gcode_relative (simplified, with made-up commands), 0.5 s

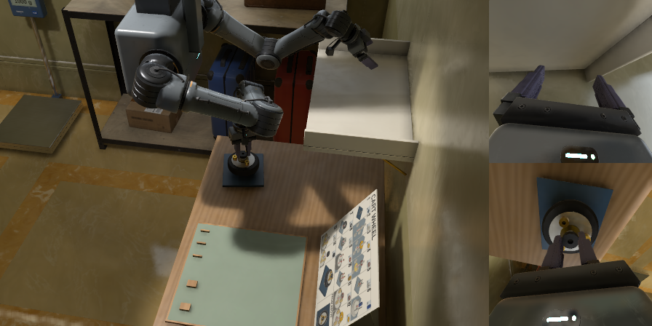R 236 55 100, 0 0 -100, -88 -47 0, 31. L 662 243 462, 59 38 -71, -22 92 31, 94. Base. Camera 529 -1406 1459, -14 71 -69, 98 18 -2

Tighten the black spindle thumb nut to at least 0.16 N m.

T1 G91 G1 X0.0 Y0.0 Z0.0 A0.0 B0.0 C-57.8 S0.2
